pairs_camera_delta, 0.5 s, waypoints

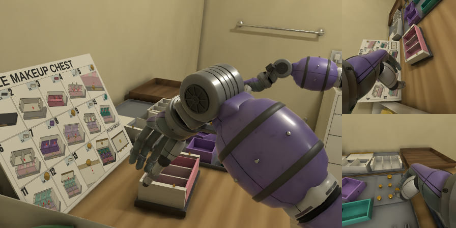R 225 -22 1243, -44 89 -9, -72 -30 63, 2, tips 16 35 124, 16 58 125, 6 45 62, -10 43 56. L -43 105 616, -50 84 22, 15 33 -93, 36, tips 15 -21 124, 21 -73 125, 4 -72 125, -13 -72 121. Base. Camera 426, 9 -94 -32

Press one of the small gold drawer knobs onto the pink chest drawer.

R: position x=-6 y=+3 z=-72 rotation rx=+13.7 ry=-11.0 rz=+0.1 grip=-1 thumb thumb_x=+0 thumb_y=+15 thumb_z=-5 index index_x=+3 index_y=-15 index_z=-6 middle middle_x=+0 middle_y=+0 middle_z=+0 ring ring_x=+0 ring_y=+0 ring_z=+0 | L: position x=+0 y=+3 z=+3 grip=+1 thumb thumb_x=+0 thumb_y=+1 thumb_z=+0 index index_x=+0 index_y=+0 index_z=+0 middle middle_x=+0 middle_y=+0 middle_z=+0 ring ring_x=+0 ring_y=+0 ring_z=+0 | base forward=+0 left=+0 turn_left=+0.0
